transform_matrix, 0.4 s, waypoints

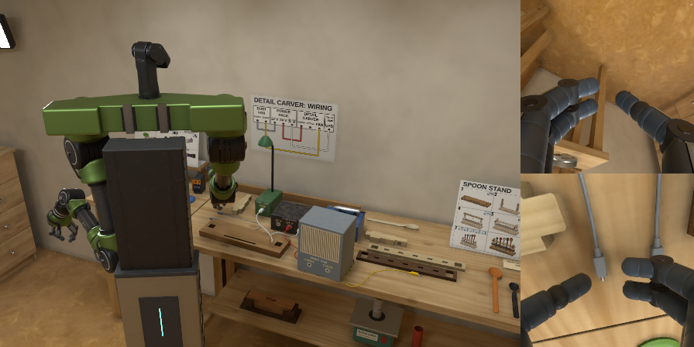R 712 -174 894, -3 10 -99, -84 54 7, 25, tips 0 -22 129, 12 20 131, -12 20 130. L 327 450 987, 31 3 -95, -9 100 0, 15, tips 0 17 145, 12 -16 146, -12 -16 146. Base. Camera -1367 -252 2030, 91 -5 -42, -6 -100 0
right matrix: -0.549 -0.835 -0.026 0.712 -0.833 0.545 0.098 -0.174 -0.068 0.075 -0.995 0.894; gripper: 0.025; thumb: 0.000 -0.022 0.129; index: 0.012 0.020 0.131; middle: -0.012 0.020 0.130
left matrix: -0.946 -0.090 0.310 0.327 -0.086 0.996 0.027 0.450 -0.312 -0.001 -0.950 0.987; gripper: 0.015; thumb: 0.000 0.017 0.145; index: 0.012 -0.016 0.146; middle: -0.012 -0.016 0.146
base: 0.000 0.000 0.000

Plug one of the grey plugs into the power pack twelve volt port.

right matrix: -0.511 -0.859 -0.028 0.719 -0.857 0.506 0.098 -0.171 -0.070 0.074 -0.995 0.849; gripper: 0.026; middle: -0.012 0.020 0.131
left matrix: -0.946 -0.090 0.311 0.327 -0.086 0.996 0.027 0.450 -0.312 -0.001 -0.950 0.987; gripper: 0.016
